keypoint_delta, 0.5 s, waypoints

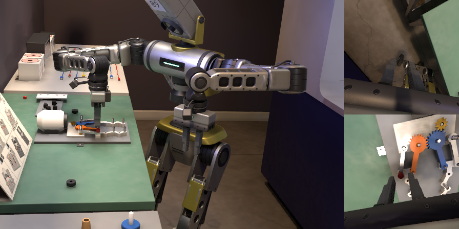R -230 570 1504, 0 100 0, -20 0 98, 29. L 93 515 1185, 0 100 0, -86 0 51, 26. Base. Camera 1547, 2 33 94, 100 -7 0

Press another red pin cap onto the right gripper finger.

R406456541495501499505501500 L500500500 B500500500
